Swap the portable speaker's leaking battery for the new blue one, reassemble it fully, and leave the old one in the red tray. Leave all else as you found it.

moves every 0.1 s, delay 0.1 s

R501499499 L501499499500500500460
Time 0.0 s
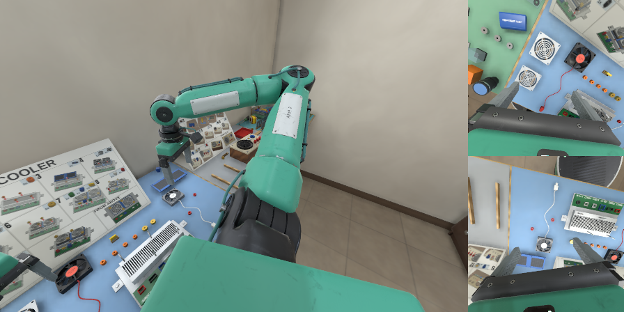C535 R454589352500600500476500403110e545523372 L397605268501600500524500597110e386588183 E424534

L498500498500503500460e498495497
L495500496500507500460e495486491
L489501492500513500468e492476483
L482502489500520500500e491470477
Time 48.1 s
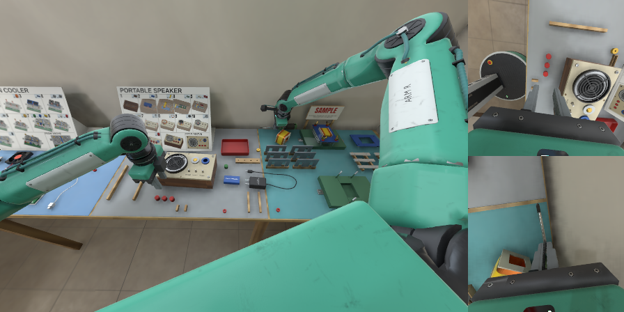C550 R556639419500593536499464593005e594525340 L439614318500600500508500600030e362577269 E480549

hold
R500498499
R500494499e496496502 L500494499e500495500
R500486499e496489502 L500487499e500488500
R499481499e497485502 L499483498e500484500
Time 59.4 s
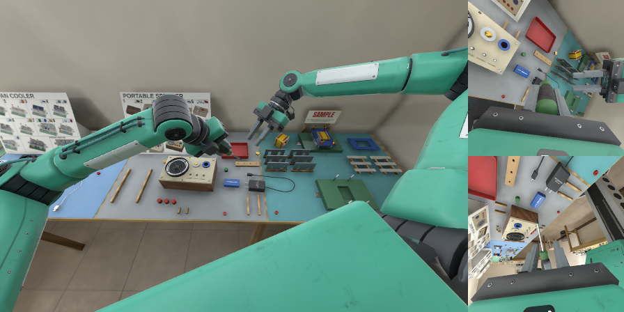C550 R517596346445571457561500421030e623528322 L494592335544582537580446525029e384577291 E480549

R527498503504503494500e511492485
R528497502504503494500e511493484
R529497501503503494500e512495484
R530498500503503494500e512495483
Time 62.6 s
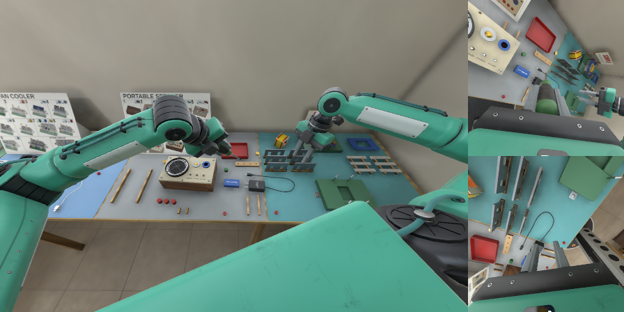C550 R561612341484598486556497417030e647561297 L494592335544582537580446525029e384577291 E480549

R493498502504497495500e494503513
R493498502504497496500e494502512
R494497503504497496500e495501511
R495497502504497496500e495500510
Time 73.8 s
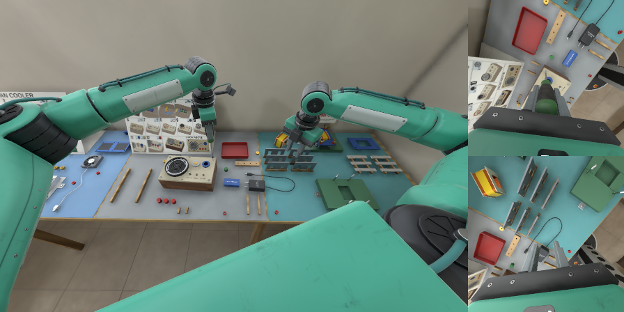C550 R555609345500600500564500423030e640561308 L479597359501600499516499401029e403549303 E480549

L499499498500558500500
L499498499500558500500
L499499498500558500500e503503502
L499499499500558500500
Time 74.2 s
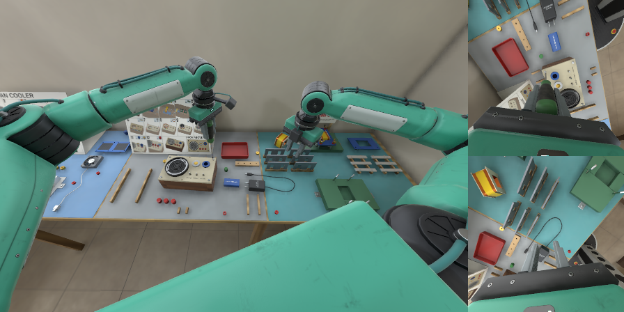C550 R555609345500600500564500423030e640561308 L479598359500600499428499431029e404551303 E480549

L499500498500558500500
L499500498499557500500e501501500
L499500499499553500500
L499499499500533499500
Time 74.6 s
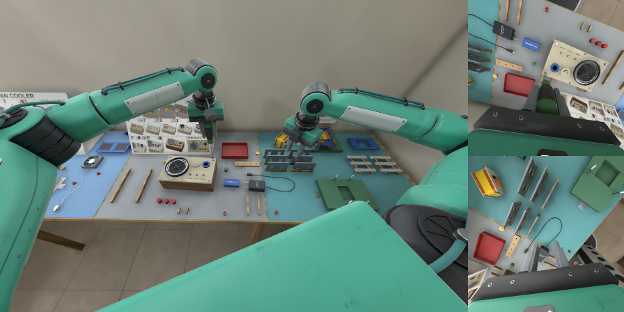C550 R555609345500600500564500423030e640560308 L478598359499600499400499499029e404551303 E480549

L499499499500512499500
hold
hold
L500500498501500501500
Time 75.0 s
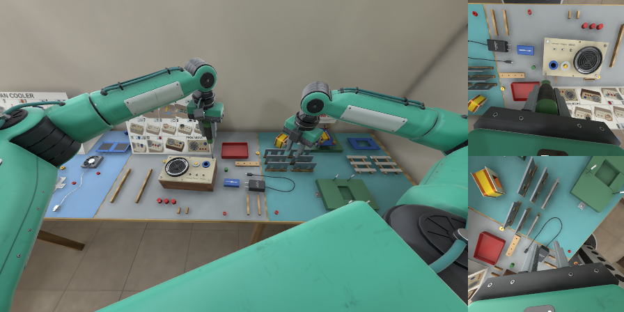C550 R555609345500600500564500423030e640561308 L478598359500600499402500519029e403552303 E480549

L501502499
L501505499
L500507499500496500500
L499504498501476499500
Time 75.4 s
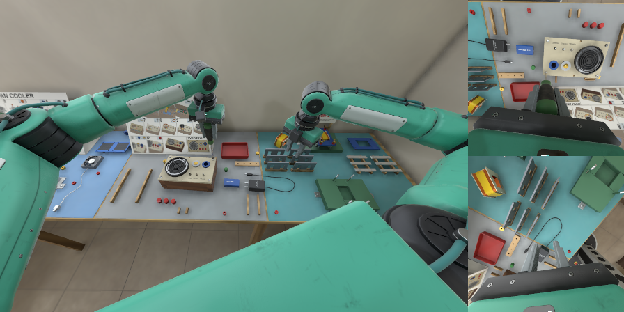C550 R555609345500600500564500423030e640561308 L479600359499600500402499518029e404552303 E480549

L499502498501455499500e500499500
L500502499500445500500
L500502499500442500500
L500502499500441500500
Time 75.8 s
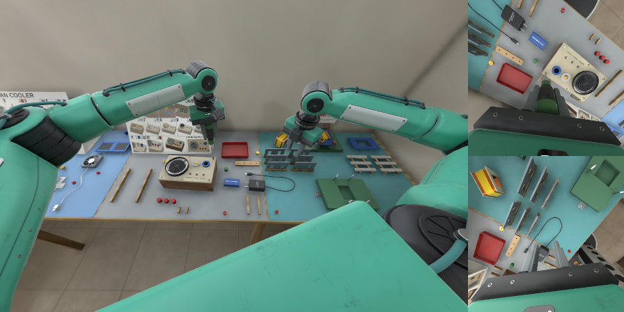C550 R555609346500600500564500423030e640561308 L479600359499600500411499455029e404552303 E480549

L499502498501441499500e501500501
L499502498501441499500
L500502499500441500500
L500502499500441500500e504500502
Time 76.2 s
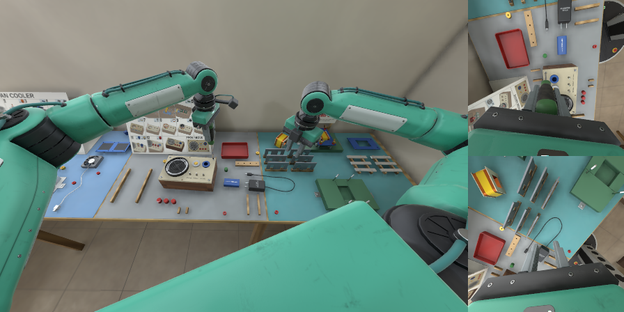C550 R555609346500600500564500423030e640561309 L479600359500600500477500403029e403552303 E480549

L500502499500442500500
L499502499501441499500
L499502499501441499500e500501500
L499502499501442499500
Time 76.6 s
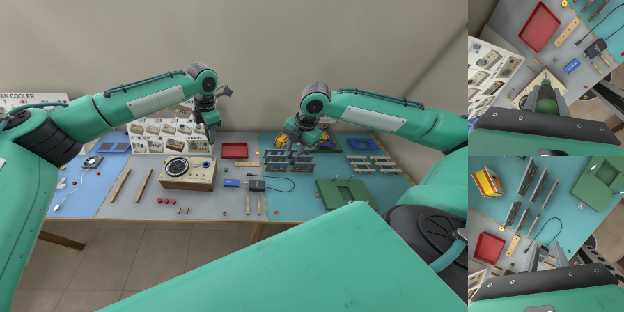C550 R555610346500600500564500423030e640561308 L479600360500600500559500420029e404552303 E480549

L499502499500442499500e502499501
L499502499500441499500
L499502499501441499500
L499502498501442500500e499499499
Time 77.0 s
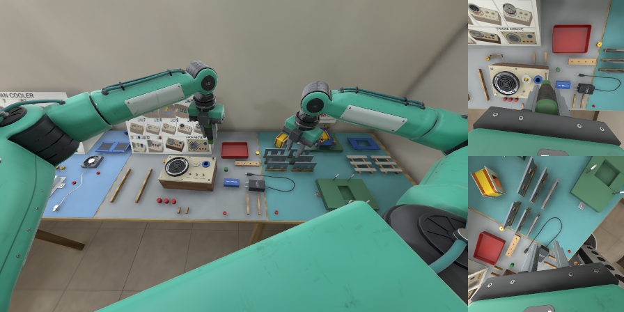C550 R555609345500600500564500423030e640561308 L479600360500600500600500492029e403551303 E480549

L499502499501441499500
L499502499501441499500
L499502499501441499500e500500500
L499502498501442499500
